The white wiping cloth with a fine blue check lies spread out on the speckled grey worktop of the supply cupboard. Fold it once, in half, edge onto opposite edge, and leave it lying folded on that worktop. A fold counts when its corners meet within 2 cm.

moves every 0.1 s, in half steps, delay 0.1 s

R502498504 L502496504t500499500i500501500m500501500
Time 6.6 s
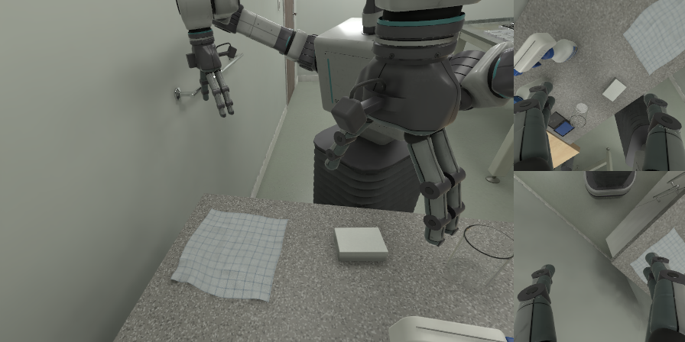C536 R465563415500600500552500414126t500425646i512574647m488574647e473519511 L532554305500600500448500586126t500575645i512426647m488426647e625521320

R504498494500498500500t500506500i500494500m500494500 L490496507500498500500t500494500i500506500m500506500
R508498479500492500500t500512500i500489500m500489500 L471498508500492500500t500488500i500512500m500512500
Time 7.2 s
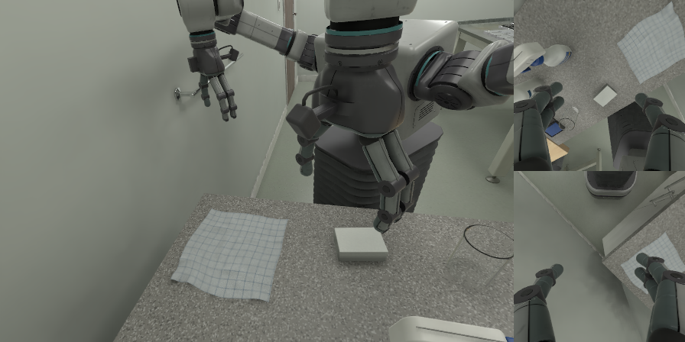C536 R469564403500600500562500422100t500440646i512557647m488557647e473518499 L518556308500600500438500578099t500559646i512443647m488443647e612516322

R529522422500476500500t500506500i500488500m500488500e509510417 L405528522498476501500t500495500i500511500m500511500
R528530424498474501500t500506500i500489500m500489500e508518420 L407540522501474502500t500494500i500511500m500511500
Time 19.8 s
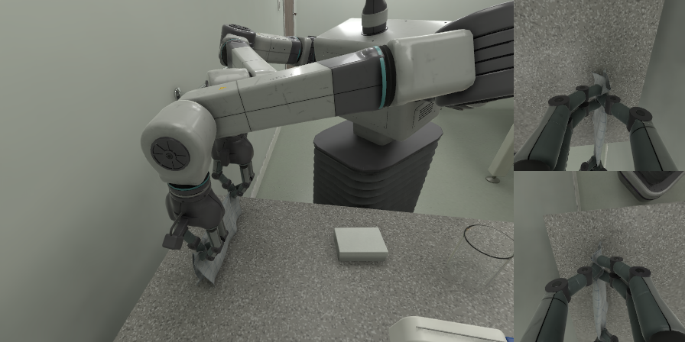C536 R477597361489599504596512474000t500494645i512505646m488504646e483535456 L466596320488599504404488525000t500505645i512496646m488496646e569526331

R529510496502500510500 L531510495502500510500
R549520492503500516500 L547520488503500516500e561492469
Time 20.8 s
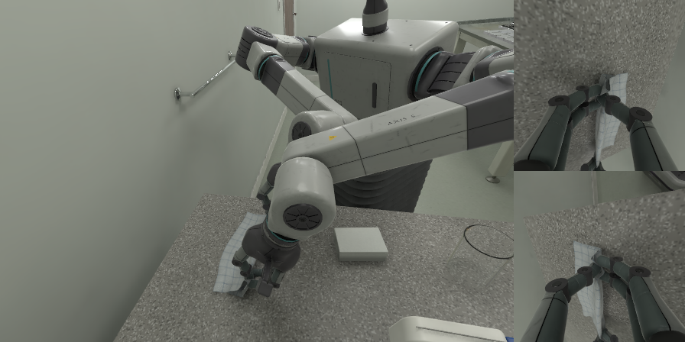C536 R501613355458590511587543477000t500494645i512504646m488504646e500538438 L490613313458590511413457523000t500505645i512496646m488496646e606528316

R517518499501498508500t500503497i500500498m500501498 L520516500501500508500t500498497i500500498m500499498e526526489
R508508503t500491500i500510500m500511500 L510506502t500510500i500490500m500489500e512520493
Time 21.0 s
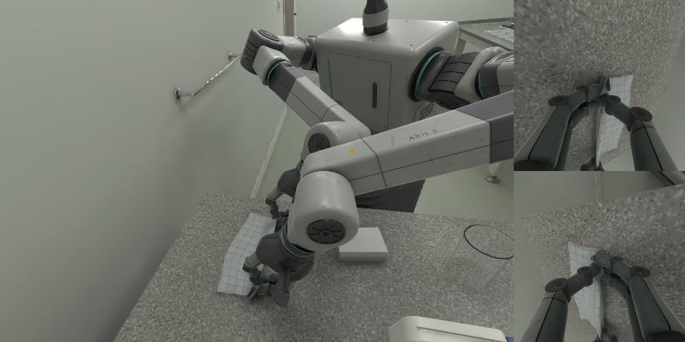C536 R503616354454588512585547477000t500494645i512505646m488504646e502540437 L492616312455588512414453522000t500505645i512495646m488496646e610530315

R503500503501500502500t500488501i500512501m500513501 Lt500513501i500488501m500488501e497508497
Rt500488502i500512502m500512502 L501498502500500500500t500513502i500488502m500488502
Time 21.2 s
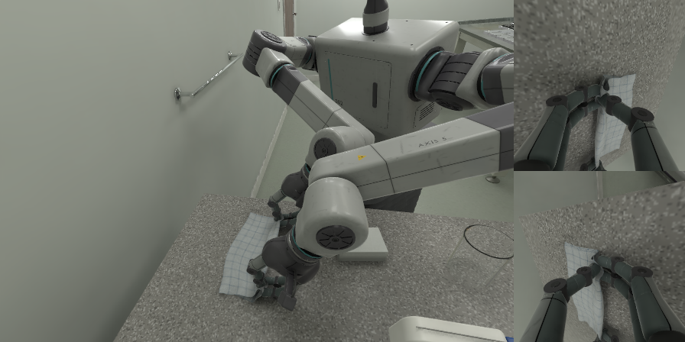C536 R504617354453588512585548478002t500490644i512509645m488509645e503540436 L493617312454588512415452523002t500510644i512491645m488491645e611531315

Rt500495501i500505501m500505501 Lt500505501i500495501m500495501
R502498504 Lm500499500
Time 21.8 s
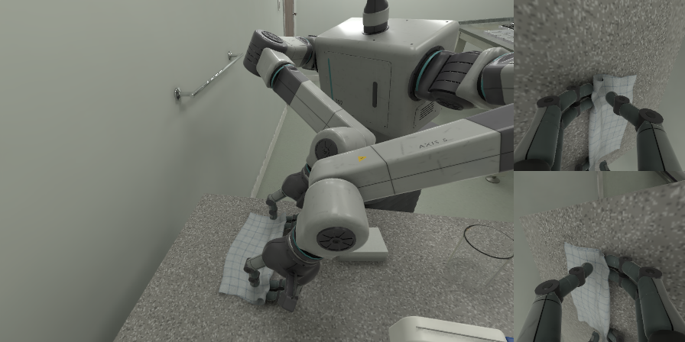C536 R504616354454588512585547478017t500482645i512517647m488517647e503539436 L494616312454588512415453522017t500518646i512484647m488483647e611531315

R522470499497500493500t500491500i500509500m500508500 L521470497499500492500t500508500i500492500m500492500e510506498
R524462500498500490500t500486500i500514500m500514500 L522462495498502490500t500513500i500487500m500487500e512510497
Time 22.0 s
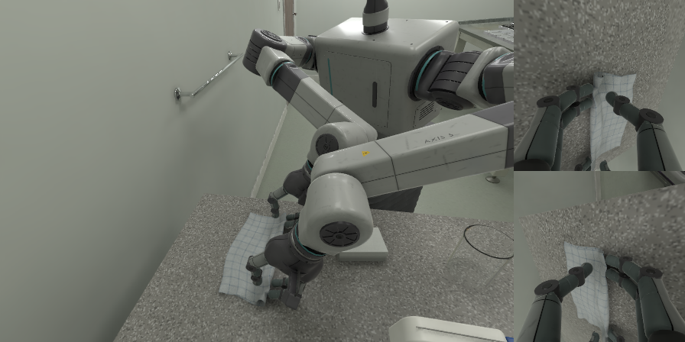C536 R507614353456589511586545477023t500479645i512519647m488519647e503538437 L496613311457589511414455523022t500520646i512481647m488481647e613531315

R521452504497500488500t500487500i500514500m500514500 L521454493497500488500t500514500i500486500m500486500e506502499
R519446505497500488500i500509500 L516444493497500488500e502502499
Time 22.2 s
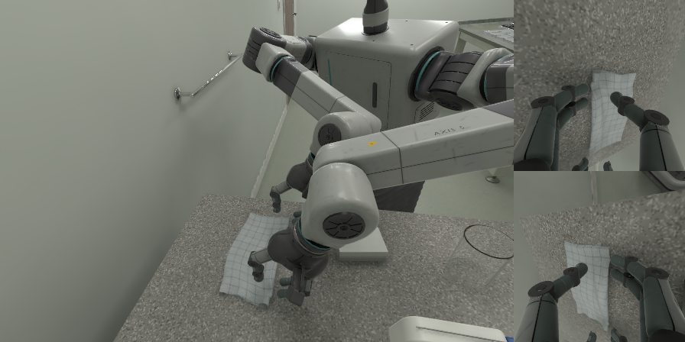C536 R509609353460591510588541477042t500470646i512529647m488528647e502537438 L498609310460591510412459523040t500529646i512472647m488472647e615532315

R515436509496500486500 L512434493496500486500
R510436513495500485500 L507436490496500486500
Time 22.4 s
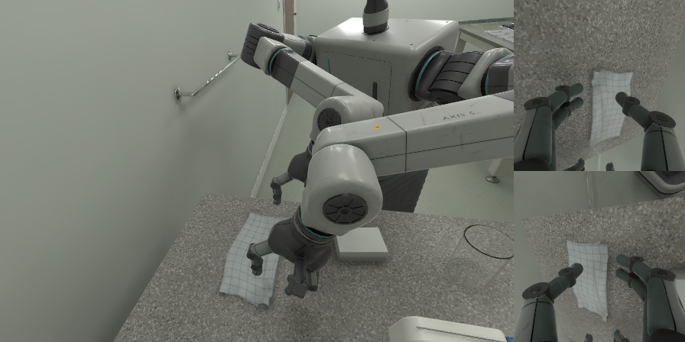C536 R511602354465593509590536476049t500467645i512532647m488533647e500534440 L500602309465593509410464524049t500533646i512468647m488468647e615531315

R503446512497500488500e489480516 L499444494497500488500
R501464508499500492500 L499464498498500490500
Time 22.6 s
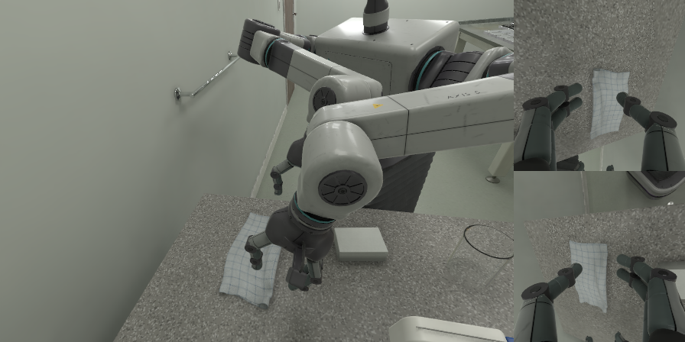C536 R512597355469595507592532476050t500466645i512533647m488533647e499531442 L500596308469595508408468524050t500534646i512467647m488467647e613529316

R502480505 L499480498
R502492504
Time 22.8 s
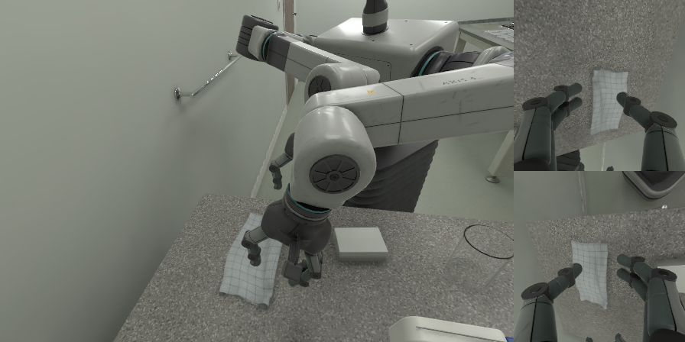C536 R512594355471595507592530476050t500466645i512533647m488533647e498530443 L499594307471595508408470525050t500534646i512467647m488467647e612528316

hold
hold
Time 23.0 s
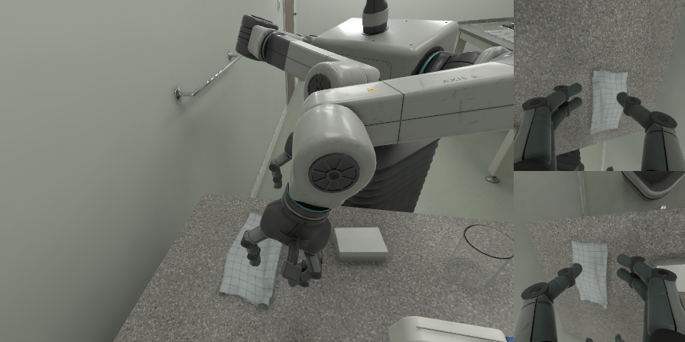C536 R512594355471595507592530476050t500466645i512533647m488533647e498530443 L499594307471595508408470525050t500534646i512467647m488467647e612528316

hold
hold
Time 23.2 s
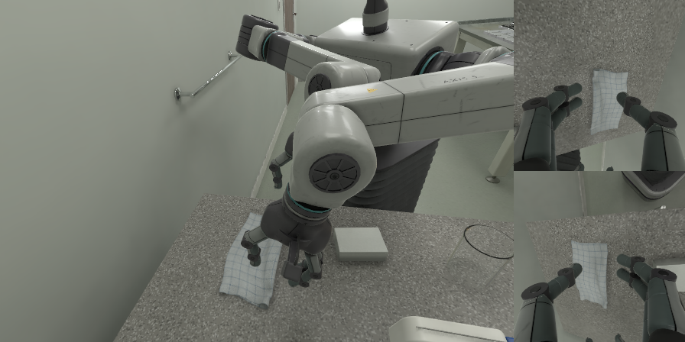C536 R512594355471595507592530476050t500466645i512533647m488533647e498530443 L499594307471595508408470525050t500534646i512467647m488467647e612528316

L500496504
hold
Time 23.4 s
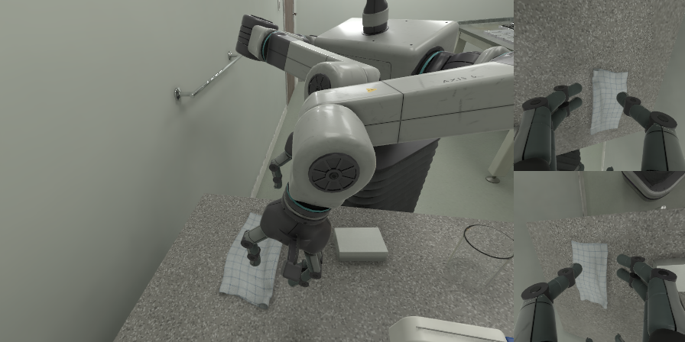C536 R512594355471595507592530476050t500466645i512533647m488533647e498530443 L499594307471595508408470525050t500534646i512467647m488467647e612528316

hold
hold
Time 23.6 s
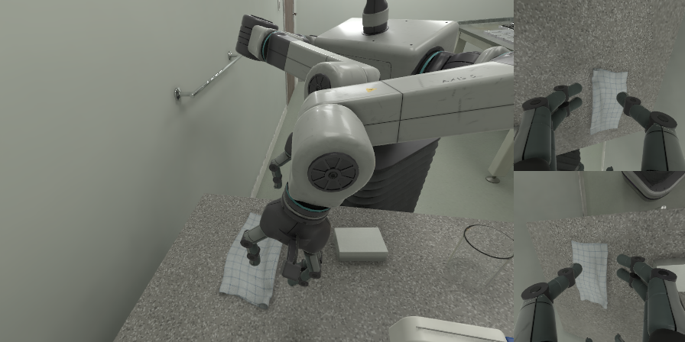C536 R512594355471595507592530476050t500466645i512533647m488533647e498530443 L499594307471595508408470525050t500534646i512467647m488467647e612528316

hold
hold
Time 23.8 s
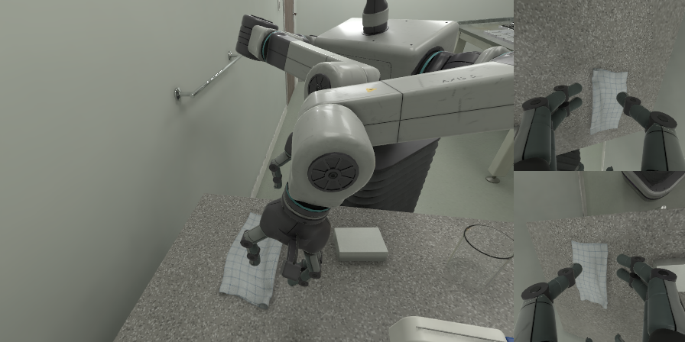C536 R512594355471595507592530476050t500466645i512533647m488533647e498530443 L499594307471595508408470525050t500534646i512467647m488467647e612528316

done
